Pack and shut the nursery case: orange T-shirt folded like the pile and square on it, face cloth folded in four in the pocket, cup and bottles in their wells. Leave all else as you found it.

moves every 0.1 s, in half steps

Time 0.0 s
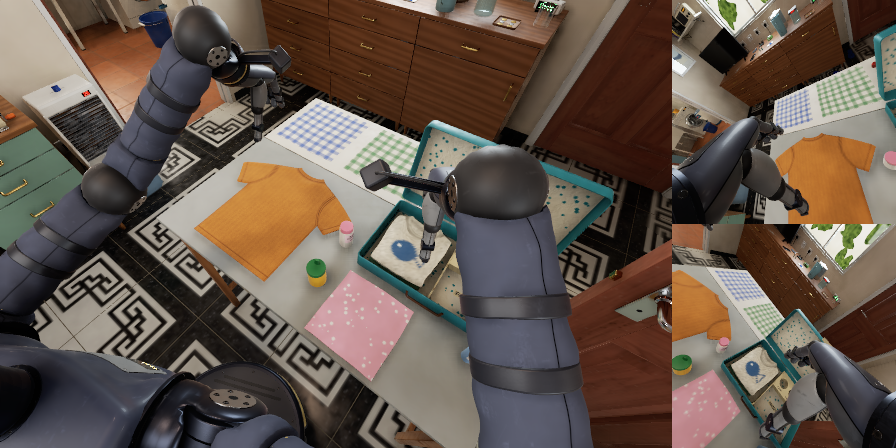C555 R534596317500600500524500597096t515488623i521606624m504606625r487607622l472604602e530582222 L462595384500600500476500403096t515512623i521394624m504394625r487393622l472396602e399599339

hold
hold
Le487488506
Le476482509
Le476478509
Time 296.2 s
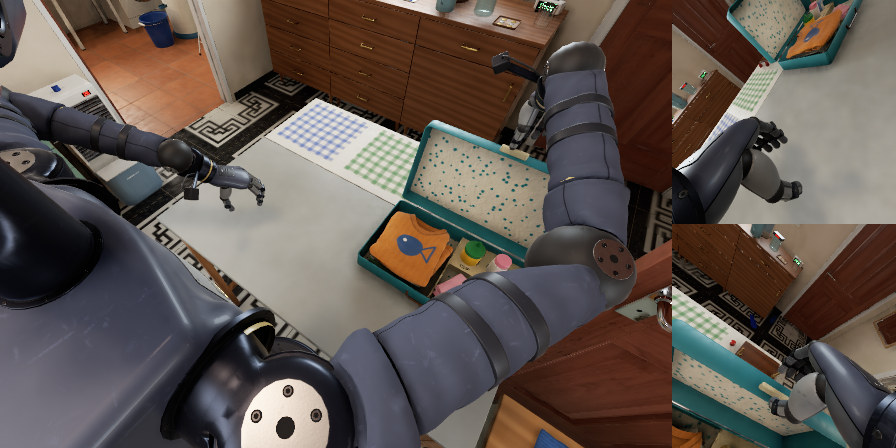C555 R597607382500600500559500581038t515520624i521573626m504574625r488573622l472576609e563575287 L433663381500600501406500467061t515491625i521415625m504414626r488415622l473412609e337580371

hold
R498508499t500502500i500498500m500499500r500498500l500497500
R498512496497500501500t500506499i500496499m500498499r500495500l500495500
R499514495496500502500t500505500i500495500m500495500
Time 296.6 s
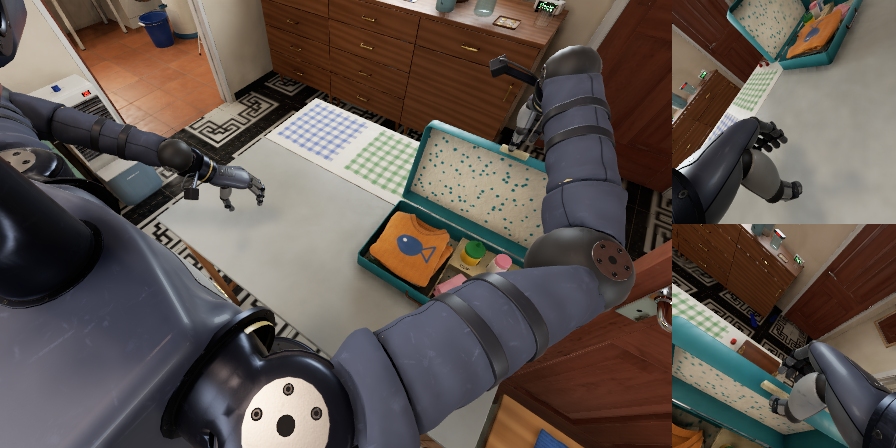C555 R596609382499600498559502581033t515523624i521570625m504572625r488570622l472572609e563575286 L433663381500600500406500467061t515491625i521415625m504414626r488415622l473412609e337580371

R498512496495500504500t500504500i500495500m500495500r500495500l500495500
R499514497
R498514499496500502500t500499500i500499500m499500500
R501514498t500504499i500498499m500499499
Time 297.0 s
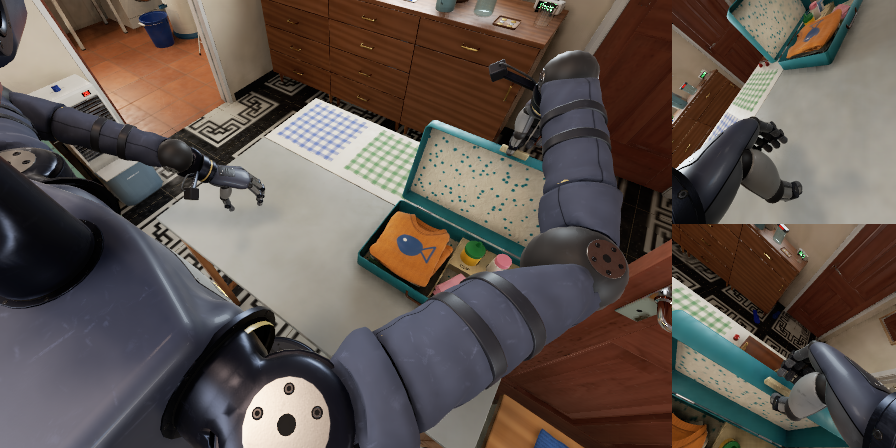C555 R596612382497600496559505581027t515525624i521567625m504568625r488566622l472568609e563576287 L433663381500600500406500467061t515491625i521415625m504414626r488415622l473412609e337580371

R500516500t500502500i500499500m500498500
R502514501i500499500m500499500
R500512500t500504499i500497500m500499500
Rt500500501i500500501m500499500
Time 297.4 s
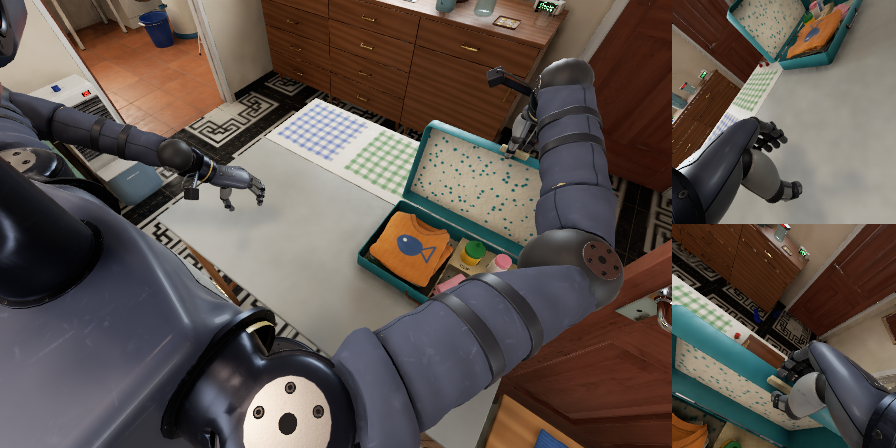C555 R596614382497600496559505581022t515528624i521565625m504567625r488566622l472568609e563577287 L433663381500600501406500467061t515491625i521415625m504414626r488415622l473412609e337580371

Rt500502500i500499500
Rt500506499i500497499m500498500
Rt500509498i500495499m500497500r500496500l500496500
R500502500t501509498i500495499
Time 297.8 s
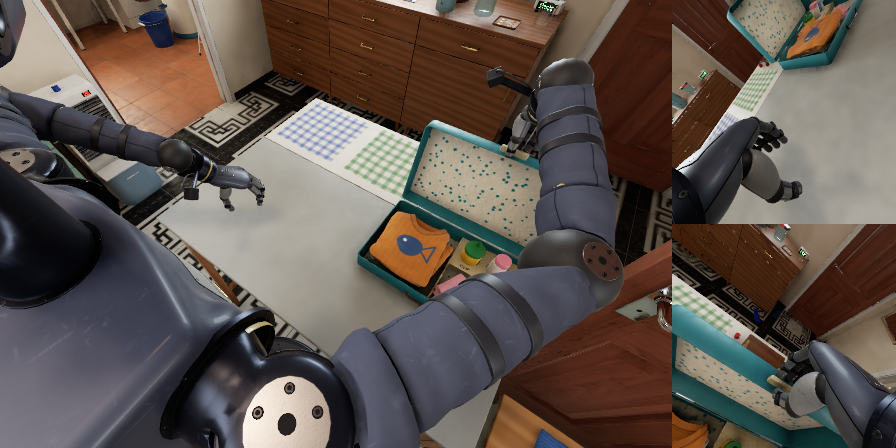C555 R596614381497600496559505581014t515533623i521561625m504564625r488564622l472566609e563577287 L433663381500600501406500467061t515491625i521415625m504414626r488415622l473412609e337580371

R500504500t501507498m500498499r500494500l500494500
hold
R501504503e501494498
hold
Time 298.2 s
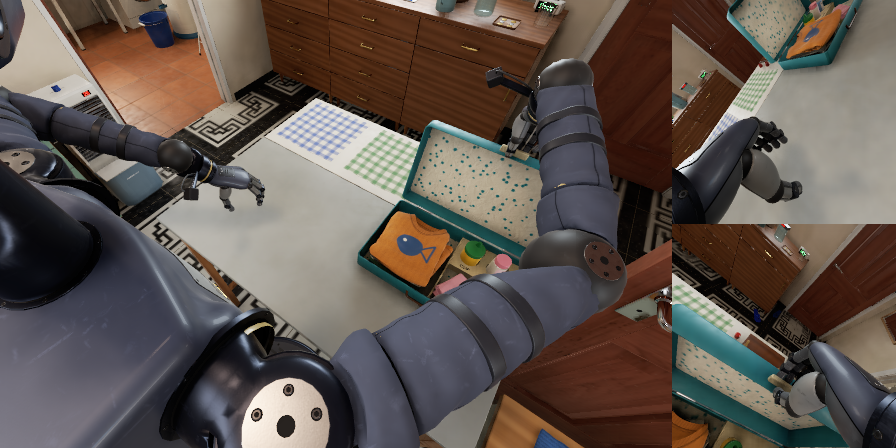C555 R596614381497600495559505581012t515534623i521559624m504563624r488560622l472562609e563577287 L433663381500600501406500467061t515491625i521415625m504414626r488415622l473412609e337580371

hold
hold
R501502503
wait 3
R498500499
R495498497503500499500
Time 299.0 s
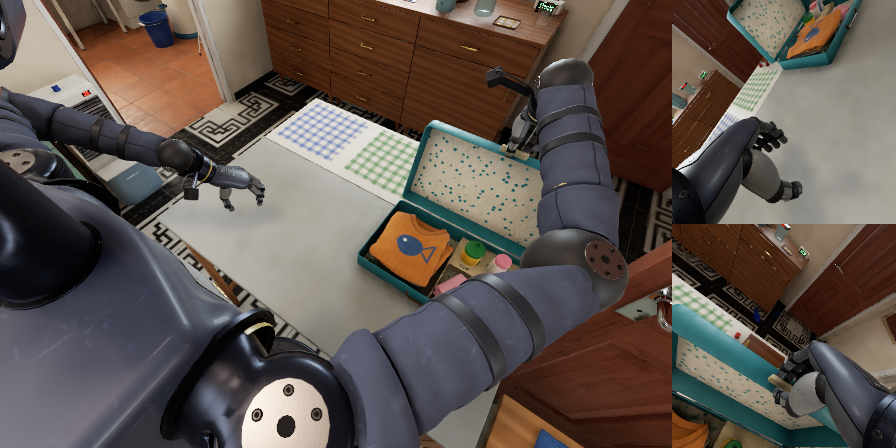C555 R596614381497600495559505581012t515534623i521559624m504563624r488560622l472561609e563577287 L433663381500600501406500467061t515491625i521415625m504414626r488415622l473412609e337580371

R490496490506500497500t501506498i500497499m500498500r500498499l500498500
R485494478507500495500t501506499
R481494473507500495500
R479494469508500493500i499496499
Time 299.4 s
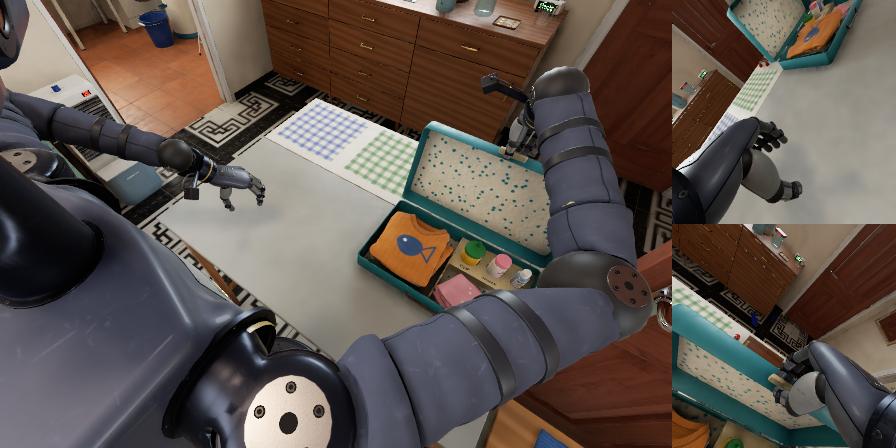C555 R593613378500600500559500581010t516535623i521560625m504561624r487560622l472560609e566578279 L433663381500600500406500467061t515491625i521415625m504414626r488415622l473412609e337580371

R479496469509500492500t500506498i499495499m500499500
R477498468511500493500t500507498m500498500l500499500
R476500465511500493500
R475500463511500493500i500495499
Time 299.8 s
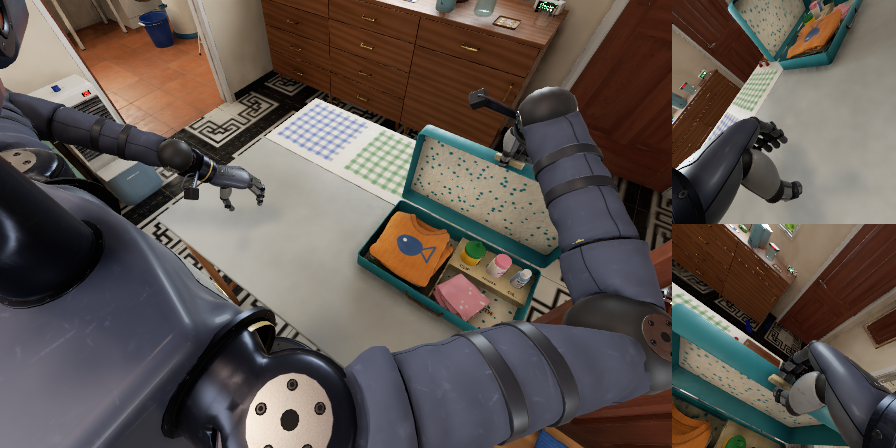C555 R588613371507599509559489580009t515535623i520559625m504560624r487560622l472559609e570580267 L433663381500600500406500467061t515491625i521415625m504414626r488415622l473412609e337580371

R475502463511500493500t500508498l500499500
R474504464511500493500t501507498r500499500
R474504464511500493500m500499500l501499500e505502447
R474506462511500493500t501505499i500495499m500498500r500499500l501499500
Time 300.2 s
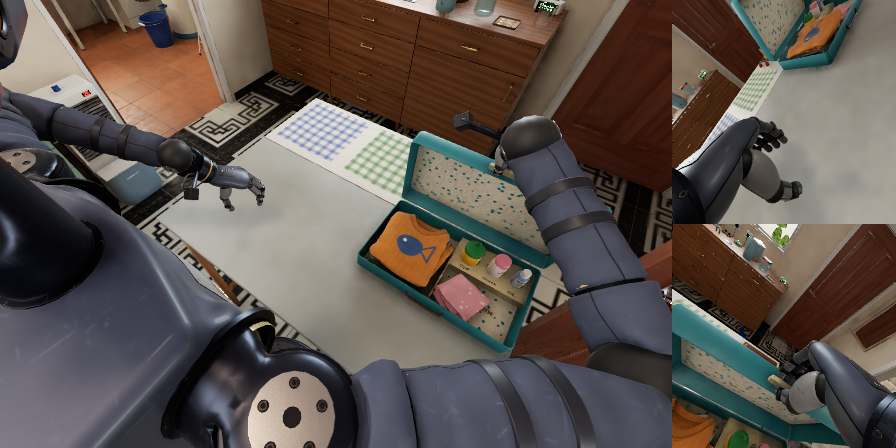C555 R583613364513598517558479579005t516539623i521558625m504560624r487559621l472558609e571581256 L433663381500600500406500467061t515491625i521415625m504414626r488415622l473412609e337580371

R474508462509500492500
R474508464511500493500t500506498l500499500
R474512464512500491500t500507498i500494498m500498500l500498500
R473512466512500491500
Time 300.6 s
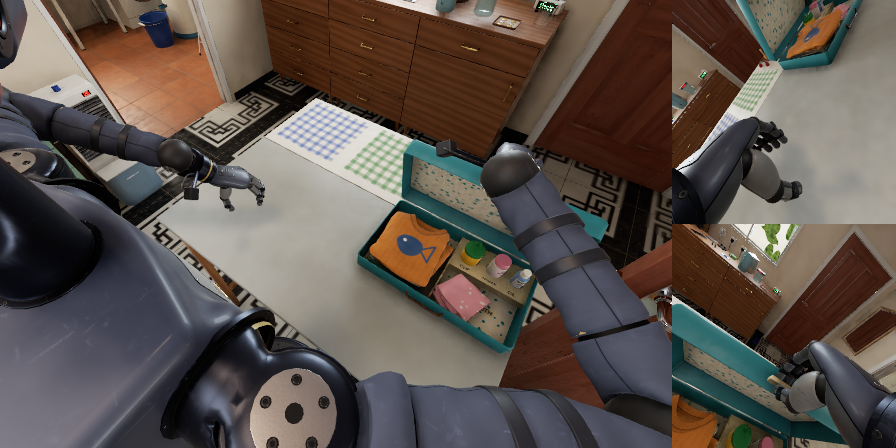C555 R578614357518595525556469577004t516539623i521558625m504559625r487559621l473557609e571583245 L433663381500600500406500467061t515491625i521415625m504414626r488415622l473412609e337580371

R472512468511500493500
R473514471511500493500t500508497m500498499
R472516472511500493500
R472518472509498492500
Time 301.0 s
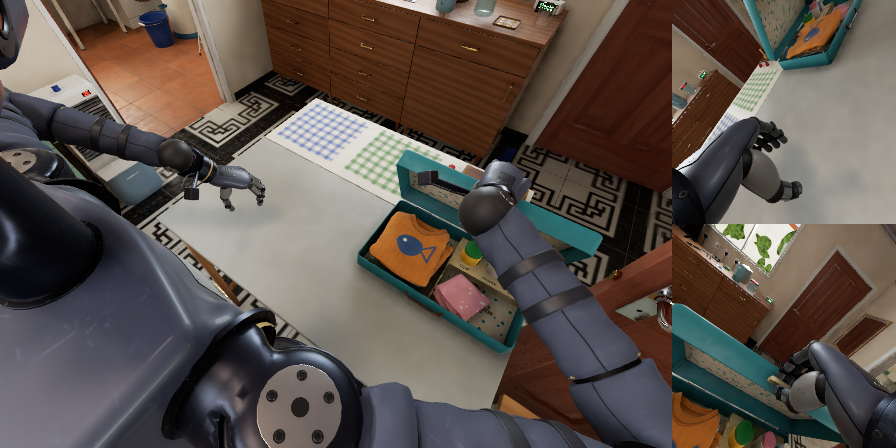C555 R572617349525591534554458573004t515539623i521557625m504558625r487559621l473555609e570586237 L433663381500600500406500467061t515491625i521415625m504414626r488415622l473412609e337580371

R474518473509498492500
R476518474511500493500
R478518478510500494500t503508497m500498499r500499500
R482514483507500495500
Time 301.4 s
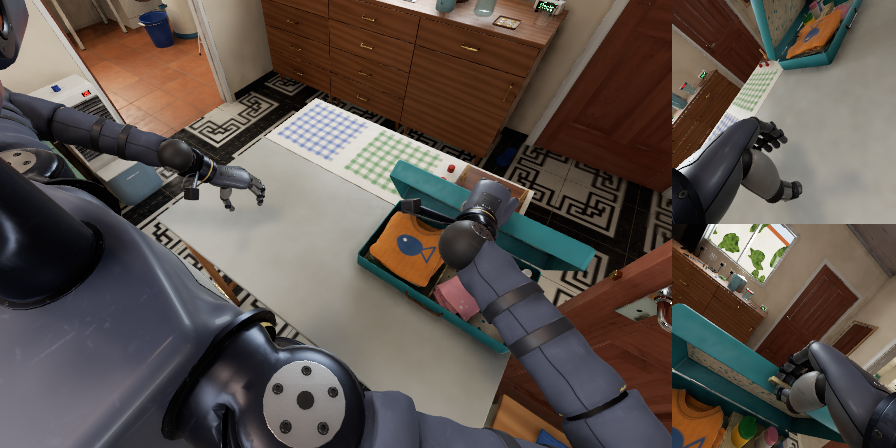C555 R568621344530586541551449569004t514538623i521557625m504558625r487559621l473555609e569587230 L433663381500600501406500467061t515491625i521415625m504414626r488415622l473412609e337580371

R489508491
hold
R496500502
hold
R496500502
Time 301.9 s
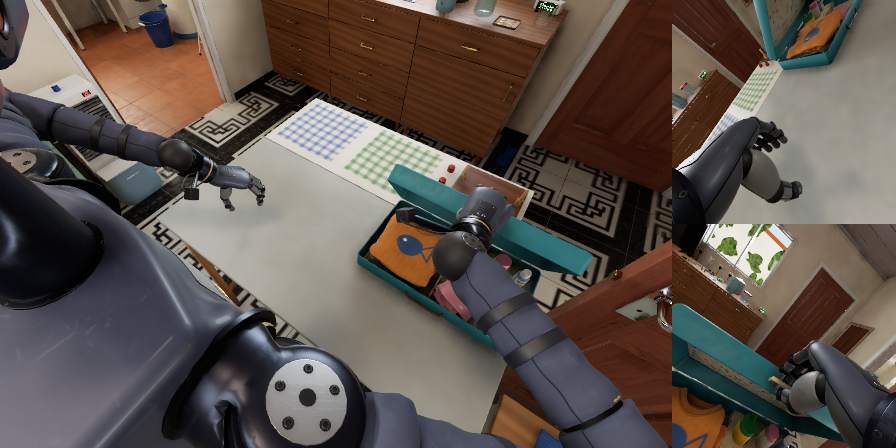C555 R567622342531585543551447568004t514538623i521557625m504558625r487558622l473555609e568588229 L433663381500600501406500467061t515491625i521415625m504414626r488415622l473412609e337580371

R493506496502498497500
R490510490505498496500
R486516485507500495500
R483518481508500493500
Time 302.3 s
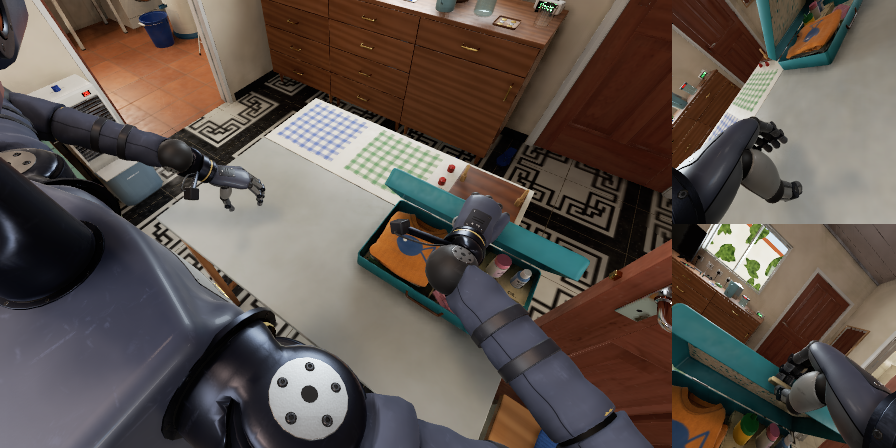C555 R565624339534582547548442566004t515538623i521557625m504558624r487558621l473555609e567588226 L433663381500600501406500467061t515491625i521415625m504414626r488415622l473412609e337580371

R484522477509500492500
R483524474511500493500
R483526474511500493500
R484524477510500490500
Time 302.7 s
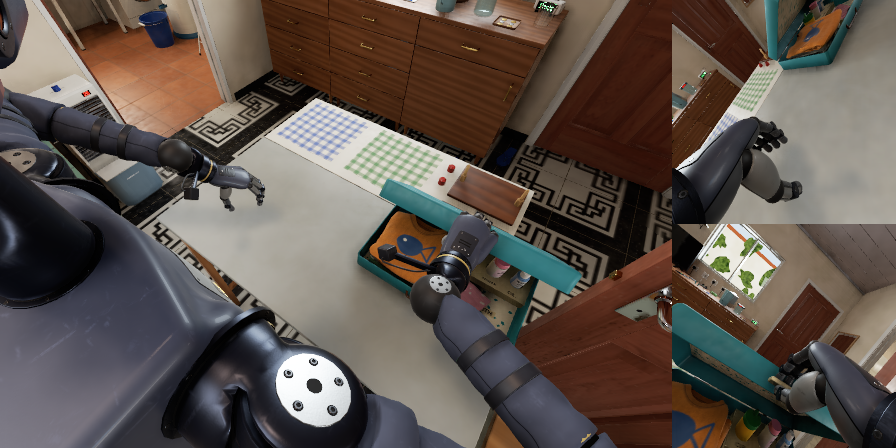C555 R562629335538576552545435561004t515538623i521557625m504558624r487558621l473555609e566590222 L433663381500600500406500467061t515491625i521415625m504414626r488415622l473412609e337580371

R485524478510500490500e496506495
R486526480511500493500
R486526480511500493500
R486528480509500492500
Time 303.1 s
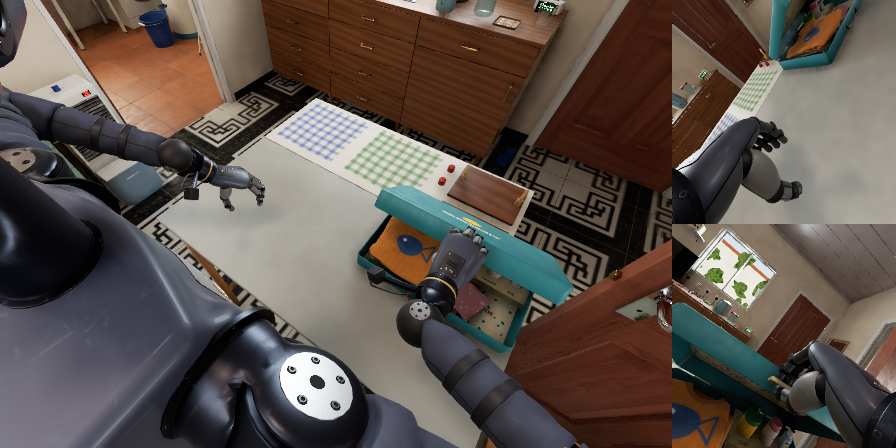C555 R558634330543568559540427555004t515538623i521557625m504558624r487558621l473555609e565592221 L433663381500600500406500467061t515491625i521415625m504414626r488415622l473412609e337580371

R487530479509502492500
R487530479511502493500
R487532479511500493500
R488532481508500493500
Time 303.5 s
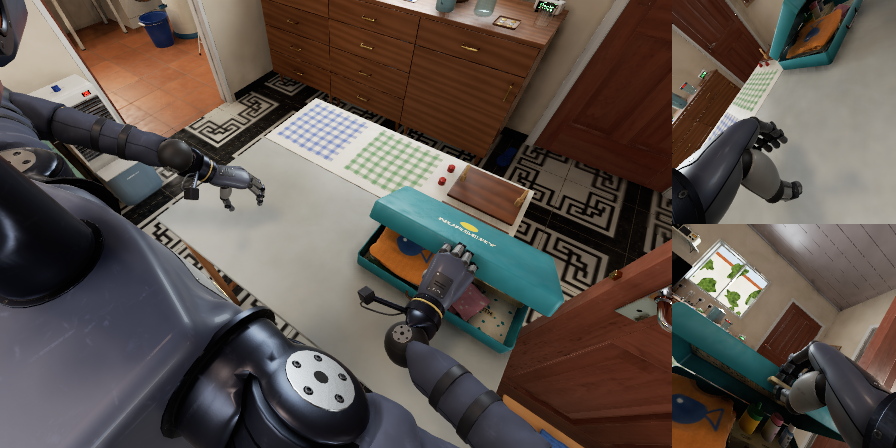C555 R555641326547560564536420549004t516538623i521557625m504558624r487558621l473555609e563597221 L433663381500600500406500467061t515491625i521415625m504414626r488415622l473412609e337580371

R488534481508500493500
R489534482509500492500
R489536482509500492500
R488536484510500494500
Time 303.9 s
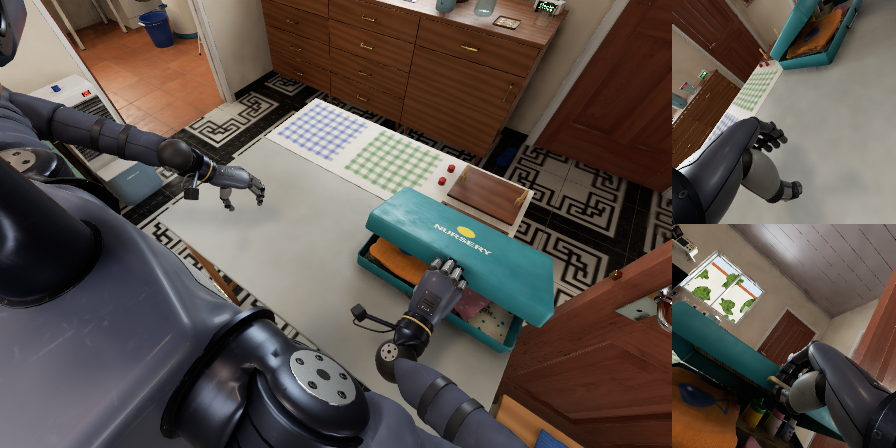C555 R553648322550553569531415543004t516538623i521557625m504558624r487558621l473555609e562603222 L433663381500600500406500467061t515491625i521415625m504414626r488415622l473412609e337580371

R487534486510500494500
R489530487507500495500
R491528488506500494500
R492528486506500494500e495520513
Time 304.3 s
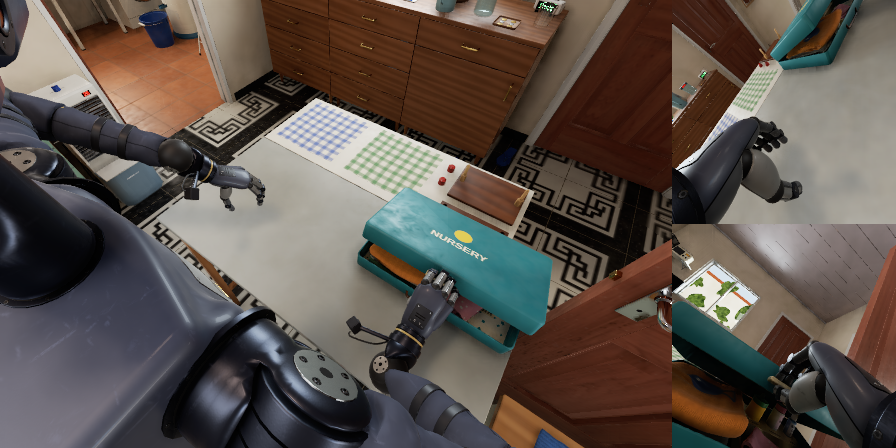C555 R551655320552546572527411537005t516538623i521557625m504558624r487558621l473555609e560608224 L433663381500600500406500467061t515491625i521415625m504414626r488415622l473412609e337580371

R493524489505500496500
R493518492504500498500
R494510494
hold
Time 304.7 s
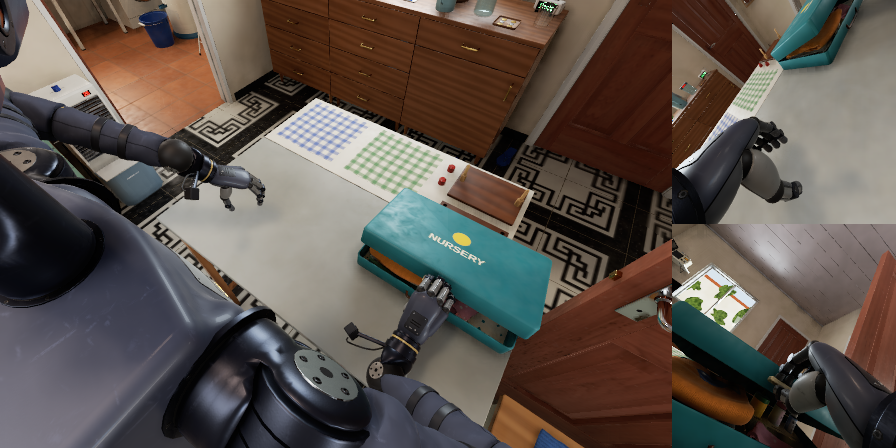C555 R550658319553543573525410535005t516538623i521557625m504558624r487558621l473555609e559612226 L433663381500600500406500467061t515491625i521415625m504414626r488415622l473412609e337580371

hold
R496502495500500500500
R495508493503500499500
R495516493
R492520493503500499500
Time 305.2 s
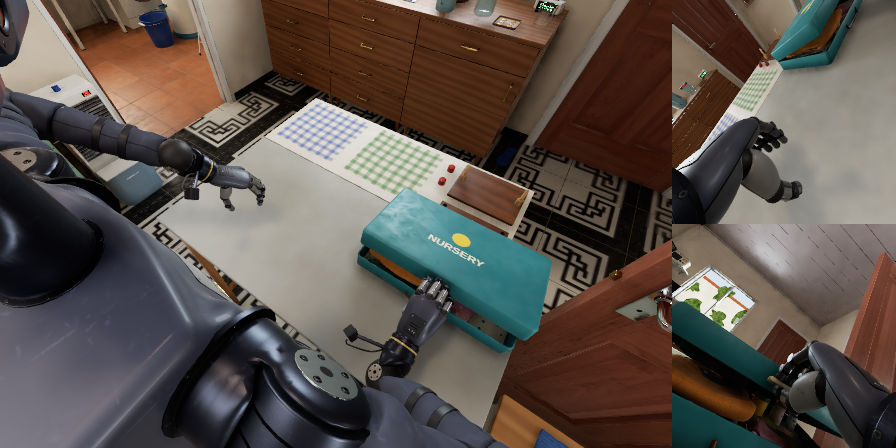C555 R550660318553542573525409534005t516538623i521557625m504558624r487558621l473555609e559613226 L433663381500600500406500467061t515491625i521415625m504414626r488415622l473412609e337580371

R493520492
R493520492501500498500
R493522492
R493522492
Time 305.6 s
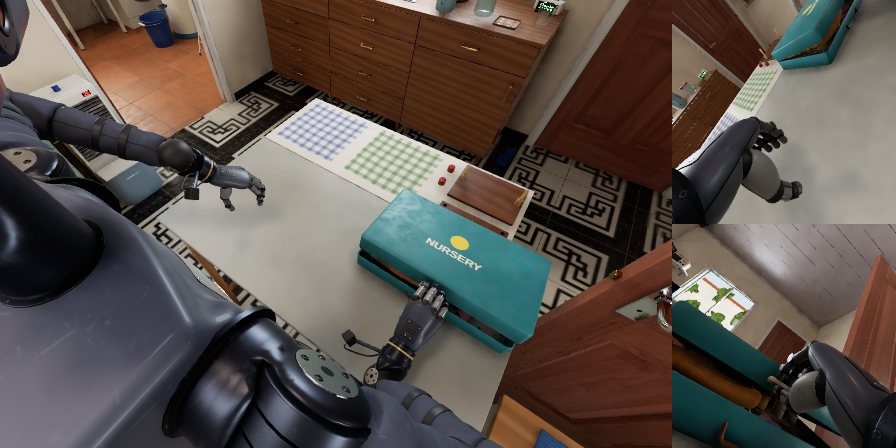C555 R549664317554540574524408532005t516538623i521557625m504558625r487558621l473555609e557617227 L433663381500600500406500467061t515491625i521415625m504414626r488415622l473412609e337580371

R495520493499500502500
R497518494
R496516495496500502500
R496516495
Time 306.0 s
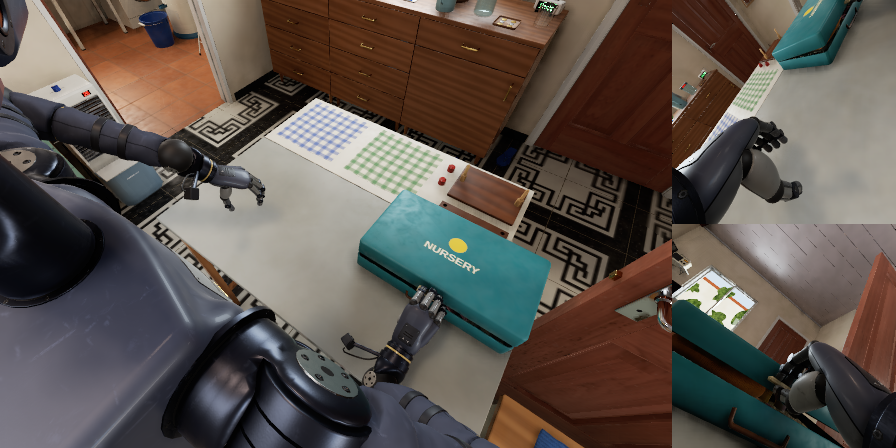C555 R549669317554541574524409533006t516537623i521558625m504558625r487558621l473555609e556619228 L433663381500600500406500467061t515491625i521415625m504414626r488415622l473412609e337580371

R496514495496500502500
R496512495496500502500
R495512497496500502500
R497510498
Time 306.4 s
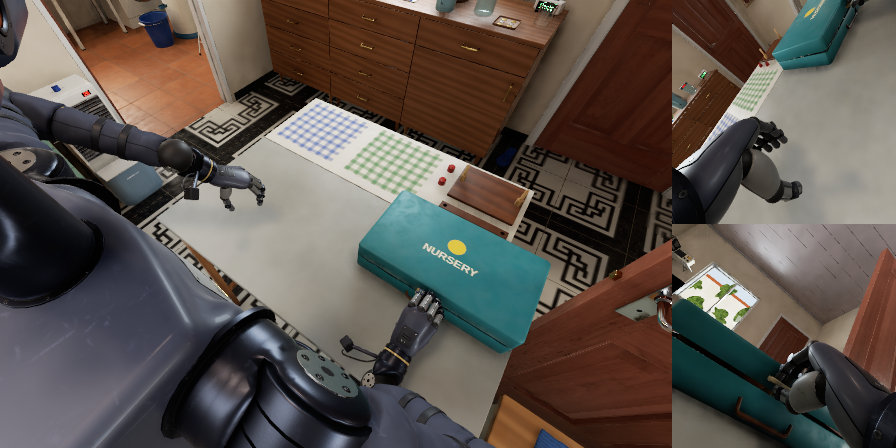C555 R548672316553544573526410535005t516538623i521558625m504558625r487558621l473555609e555620228 L433663381500600500406500467061t515491625i521415625m504414626r488415622l473412609e337580371

R500506500497500501500
R501504503t500504499i499497499m501499500
R502504504499500502500t499501501m500500501
hold
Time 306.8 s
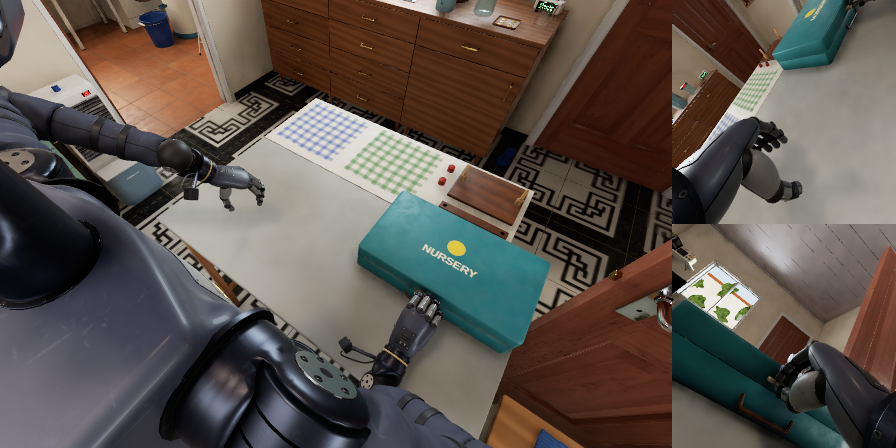C555 R547673315553545572526410536000t516541622i521556625m504557625r487558621l473555609e555620228 L433663381500600501406500467061t515491625i521415625m504414626r488415622l473412609e337580371

hold
Rt500501500l500499500
Ri500497499m500499499
Rt500499500i500498500m500499500l500501500
R503502502t499493501i501502500m500503500r500503500l500506500
Rt499489502i501506501m500505501r500505500l500509500
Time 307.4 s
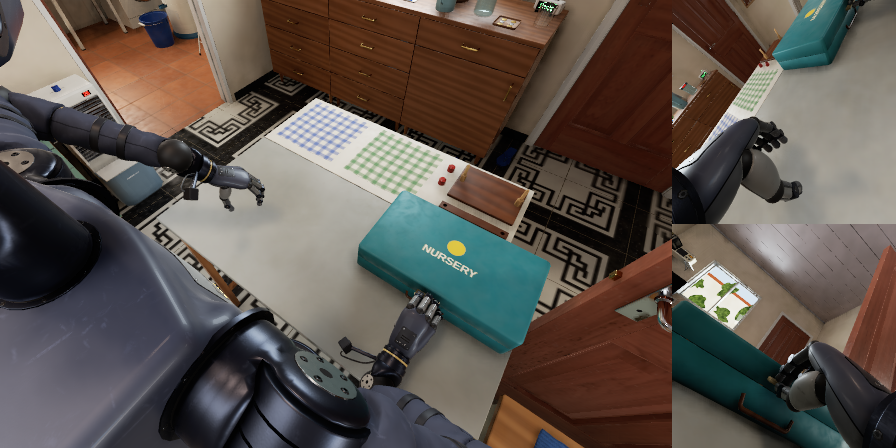C555 R547673315552545572526411536001t516541623i521557625m504558625r487558621l473556609e555620228 L433663381500600501406500467061t515491625i521415625m504414626r488415622l473412609e337580371

R503502499i500505500r500504500l500507500
R499500497t500490501i500509500m500507500r500506500l500508500
R495500493t500496500i500503500m500503500r500503500l500504500
R493500492t500493500i500507500m500507500r500507500l500508500
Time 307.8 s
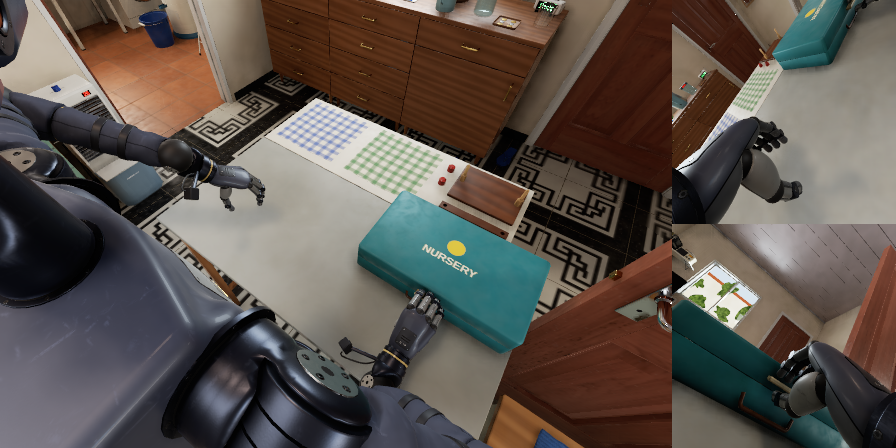C555 R547673315552545572527411536021t515529624i521565625m504565625r487565621l473566609e555620228 L433663381500600500406500467061t515491625i521415625m504414626r488415622l473412609e337580371

R492500491t500497500i500503500m500503500r500503500l500504500
R492498491497502501500t500493500i500507500m500507500r500507500l500507500
R491496488496502502500t500497500i500502500m500503500r500503500l500503500
R488494484496500502500t500494500i500506500m500506500r500506500l500506500e505490496
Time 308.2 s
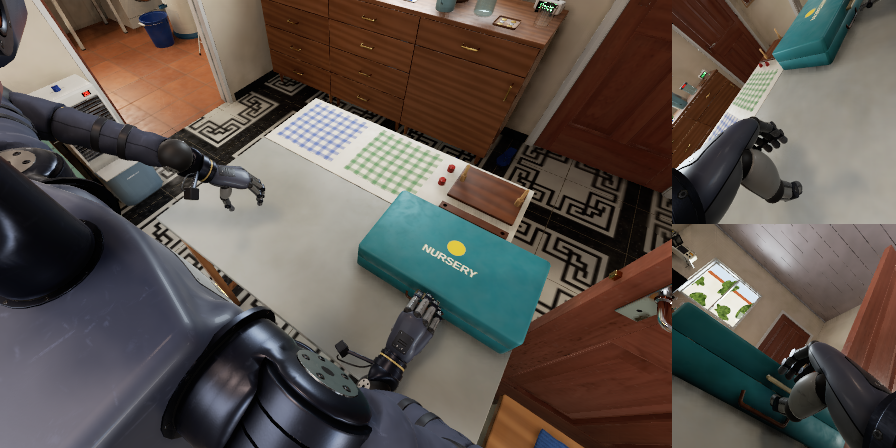C555 R545673313553546571528411537033t515523624i521571625m504571625r487571621l472573609e555620226 L433663381500600500406500467061t515491625i521415625m504414626r488415622l473412609e337580371

R487494479496500502500t500497500i500503500m500503500r500503500l500503500
R485494478496500502500t500494500i500506500m500506500r500506500l500506500
R484496479495500504500
R491498488
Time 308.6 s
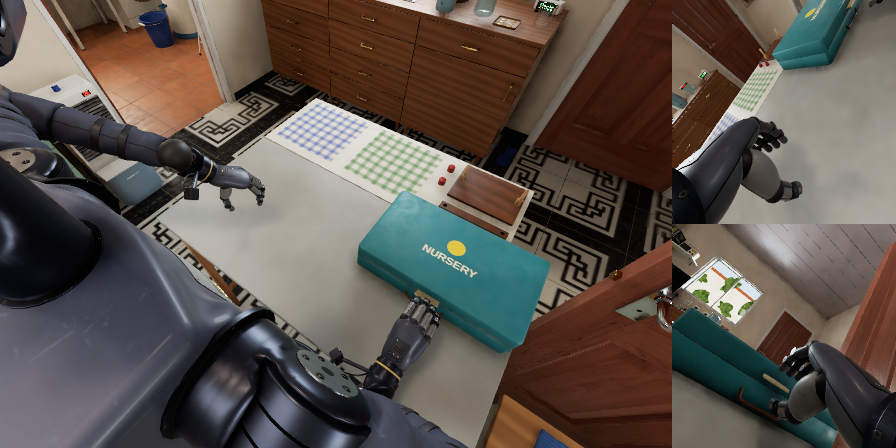C555 R543672308552549570529413540043t514518624i521576625m504576626r487576621l472578609e556617224 L433663381500600501406500467061t515491625i521415625m504414626r488415622l473412609e337580371

R498500496
hold
hold
R498492487497500501500t501496500i500504500m500503500r500504500l500504500
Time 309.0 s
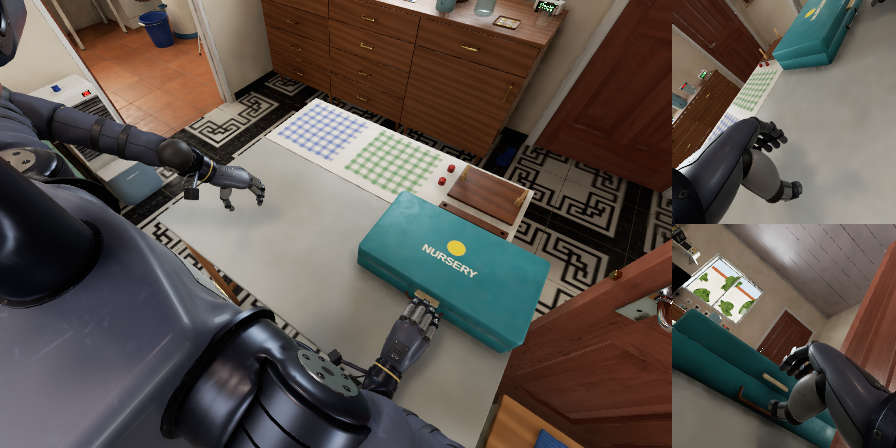C555 R542672307551550569530414540046t514516624i521578625m504578626r487578621l472580609e556617224 L433663381500600500406500467061t515491625i521415625m504414626r488415622l473412609e337580371

R495486472495500504500i500503500r500503500
R496484467495500504500t500493500i500507500m500506500r500507500l501504500
R496484470495500504500t500497500i500503500m500503500r500503500l500502500
R498484471494500503500t500493500i500507500m500507500r500507500l500506499
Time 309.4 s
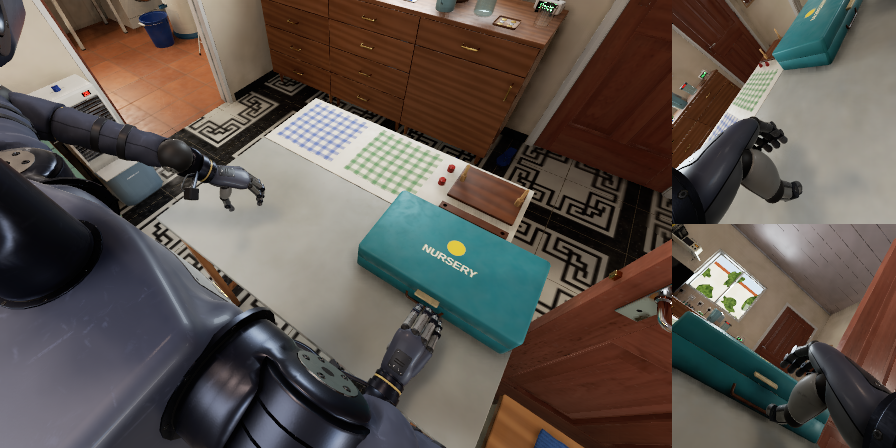C555 R541668301550555567533416544058t515510624i521584625m504583626r487584621l473585609e557612219 L433663381500600501406500467061t515491625i521415625m504414626r488415622l473412609e337580371

R498486471494500503500t500497500i500503500m500503500r500503500l500504500
R496486470495500504500t500492500i500508500m500508500r500508500l500507498
R496484467494500506500t500496500i500503500m500503500r500503500l500503499
R496484467494500506500t500491500i500508500m500508500r500508500l500506497
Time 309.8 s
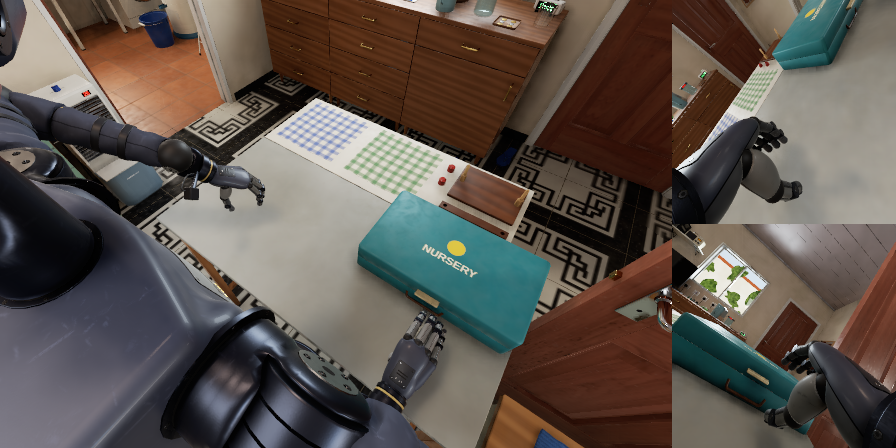C555 R540665294548560564536420548072t515503625i521591626m504590626r487591622l473590609e557606215 L433663381500600500406500467061t515491625i521415625m504414626r488415622l473412609e337580371

R496486470495500504500t500494500
R498492483
hold
hold
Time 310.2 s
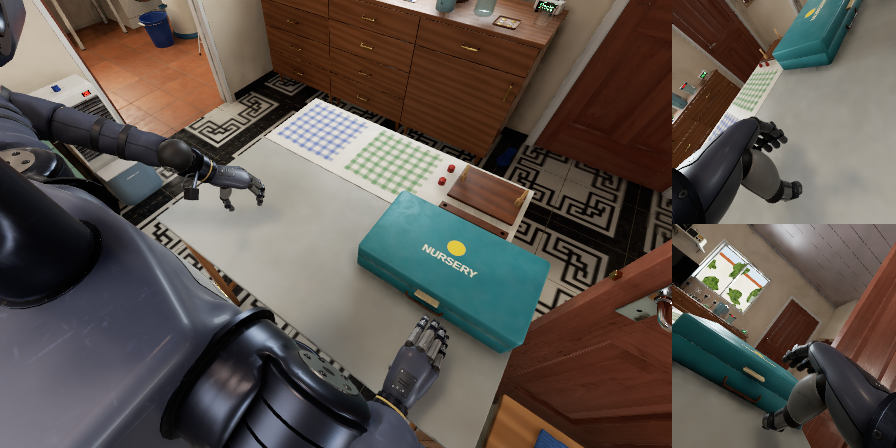C555 R540664291547561563537421549083t515498624i521596626m504595626r487596622l473593608e558602212 L433663381500600501406500467061t515491625i521415625m504414626r488415622l473412609e337580371

hold
hold
hold
hold
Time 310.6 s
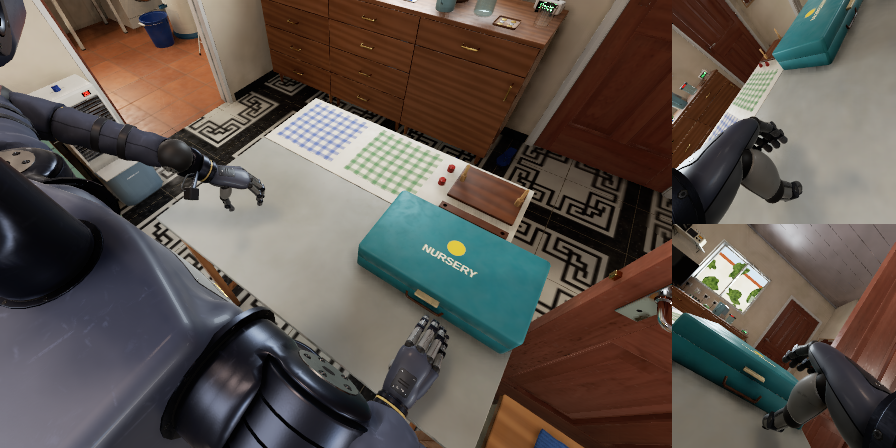C555 R540664291547561564537421549083t515498624i521596626m504595626r487596622l473593608e558602212 L433663381500600501406500467061t515491625i521415625m504414626r488415622l473412609e337580371

hold
hold
hold
hold
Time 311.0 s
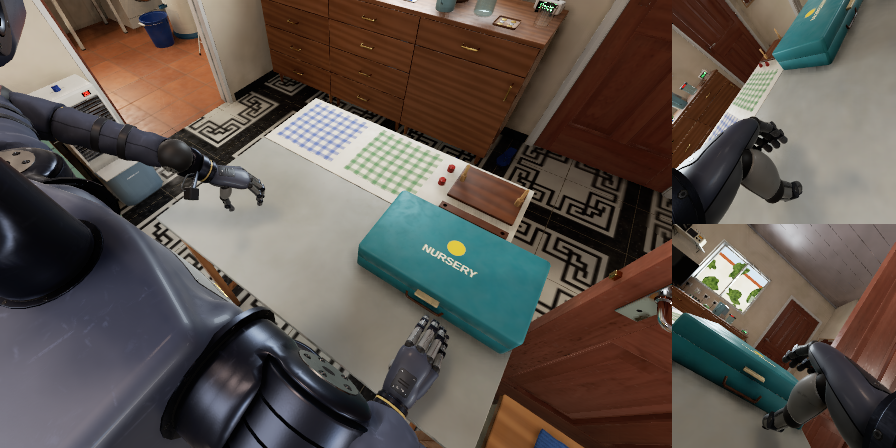C555 R540664291547561564537421549083t515498624i521596626m504595626r487596622l473593608e558602212 L433663381500600501406500467061t515491625i521415625m504414626r488415622l473412609e337580371

done
